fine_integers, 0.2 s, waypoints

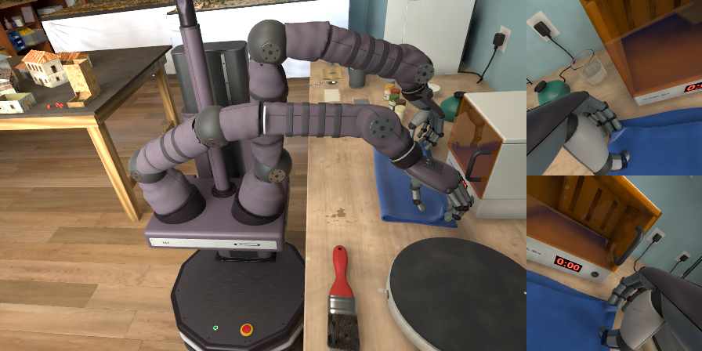R 261 587 916, 0 16 -99, 34 93 15, 36, tips 14 16 139, 21 67 141, 4 68 140, -12 69 136, -27 70 120. L -5 614 917, 17 -17 -97, 32 -92 22, 36, tips 15 -17 140, 21 -67 141, 4 -67 141, -12 -68 136, -28 -71 121. Camera 864 321 1458, -79 -15 -59, -12 99 -10
26117,58720,91602,-5353,-30557,-2461,3638,1449,1618,13904,2112,6732,14073,387,6781,14045,-1235,6862,13591,-2741,7034,12042,-458,61364,91714,28856,5103,2064,3565,1491,-1675,13979,2125,-6746,14092,386,-6732,14092,-1230,-6835,13596,-2772,-7060,12095

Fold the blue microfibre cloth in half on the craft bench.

26537,58863,92530,-5430,-30525,-2598,3678,1460,1605,13905,2114,6713,14069,393,6798,14051,-1232,6869,13587,-2739,7051,12045,-900,61823,92780,28862,5095,2062,3597,1503,-1650,13980,2052,-6765,14089,389,-6740,14088,-1227,-6776,13592,-2770,-7077,12097
